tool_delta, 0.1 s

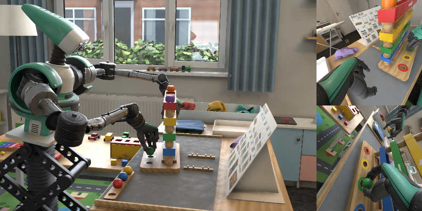R -29 492 1553, 29 95 -12, 41 0 91, 24, tips 15 26 123, 23 66 125, 6 65 124, -10 43 55, -22 42 51. L 60 417 1873, -24 92 -32, -81 0 59, 32, tips 14 -14 124, 15 -80 125, 6 -44 74, -10 -40 66, -21 -39 59. Base. Camera 549, 0 19 98, 100 -1 0

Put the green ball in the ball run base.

R502500505500500500485t501505499i500497499m500498499r500499501l500500500 L500500500500500500501t500500500i500500500m500500500r500500500l500500500 B500500500
